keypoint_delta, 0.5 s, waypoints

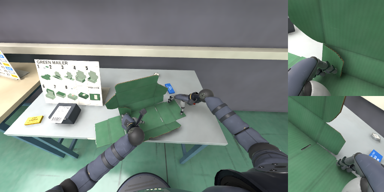R 212 607 445, -23 97 -10, -59 -5 81, 96, tips 15 -13 122, 21 106 124, 4 106 125, -13 107 121, -28 103 103. L -57 589 349, 32 77 56, 87 0 -49, 96, tips 15 13 123, 20 -96 127, 4 -107 126, -13 -107 122, -28 -105 102. Base. Head -10 48. Camera 623, 0 74 67, 100 0 0

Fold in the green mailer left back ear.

R501518499495498502504501491t499505501i500500500m497495501l500501500 L501501503496501501504502497t500500500i500501500m500500499r500500500l500500500 E500500
